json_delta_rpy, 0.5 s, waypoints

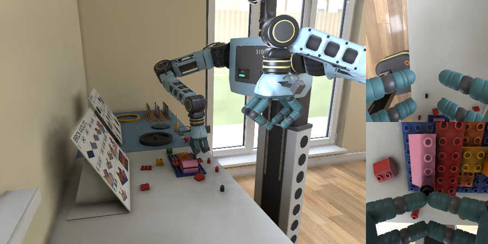R 291 -109 70, -4 9 -100, -35 -93 -7, 0, tips 19 -8 109, 19 8 109, -19 6 108, -19 -6 108. L 423 339 318, 0 1 -100, 94 -34 0, 22, tips 19 19 109, 19 -19 109, -19 -19 109, -19 19 109. Base. Camera 941 733 511, -54 -80 -27, -83 56 -1

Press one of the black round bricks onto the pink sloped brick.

{"right": {"position": {"x": -0.9, "y": 0.0, "z": -9.2}, "thumb": {"thumb_x": 0.0, "thumb_y": 5.3, "thumb_z": -3.6}, "index": {"index_x": 0.0, "index_y": -8.9, "index_z": -6.7}, "middle": {"middle_x": 0.0, "middle_y": -6.7, "middle_z": -5.5}, "ring": {"ring_x": 0.0, "ring_y": 6.7, "ring_z": -5.5}}, "left": {"thumb": {"thumb_x": 0.0, "thumb_y": -0.3, "thumb_z": -0.1}, "index": {"index_x": 0.0, "index_y": -0.2, "index_z": 0.1}, "middle": {"middle_x": 0.0, "middle_y": -0.2, "middle_z": 0.1}, "ring": {"ring_x": 0.0, "ring_y": 0.0, "ring_z": 0.1}}, "base": {"forward": -0.2, "left": 0.1, "turn_left": 0.0}}
